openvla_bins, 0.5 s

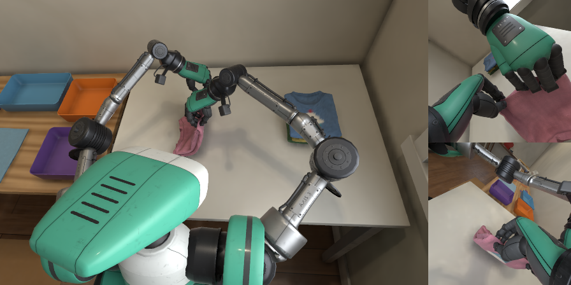R -46 -65 894, 4 54 84, -100 -3 7, 2, tips 17 42 122, 22 59 125, 3 58 125, -13 53 122, -28 54 109. L -38 -164 953, 15 53 83, -99 2 17, 0, tips 18 -39 124, 21 -53 126, 7 -48 126, -13 -47 121, -27 -49 109. Base. Camera 1642, -9 -54 -84

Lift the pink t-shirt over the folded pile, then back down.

133 125 123 127 128 123 0 128 128 128 128 128 128 128 128 128 128 128 128 128 128 128 131 125 124 126 128 123 0 128 128 128 128 128 128 128 128 128 128 128 128 128 128 128 128 128 128
